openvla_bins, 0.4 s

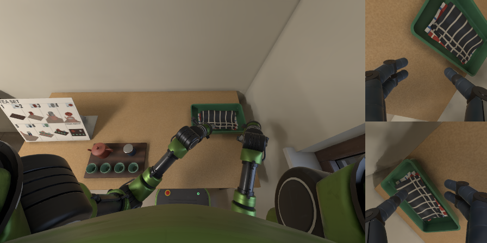R 339 61 790, 11 18 98, -49 86 -10, 62, tips 0 -40 145, 12 39 147, -12 39 147. L 119 64 783, 18 17 97, 83 -56 -5, 62, tips 0 40 146, 12 -39 147, -12 -38 147. Base. Camera 1655, 0 -48 -87

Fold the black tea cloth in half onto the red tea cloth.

125 139 112 115 129 131 161 128 121 128 128 134 128 128 135 128 121 139 110 124 128 133 163 128 135 128 128 121 128 128 121 128 128 128 128
